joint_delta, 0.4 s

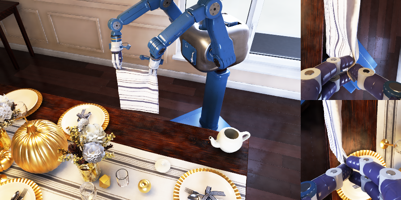R joints 149 -13 76 31 -63 -52, 628 -54 358, 14 31 -94, 65 69 32, 0, tips 0 -8 146, 12 2 147, -12 3 147. L joints 166 -10 104 34 -70 35, 473 90 358, -10 -37 -92, -65 -68 34, 0, tips 0 6 146, 12 -5 148, -12 -5 148. Torso joints 704. Camera 1003 1125 1220, -32 -66 -68, -89 46 -2

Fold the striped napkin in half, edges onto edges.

R487495482501497508501t500515493i500488494m500489495 L489515492486505503500t500485493i500513494m500512494
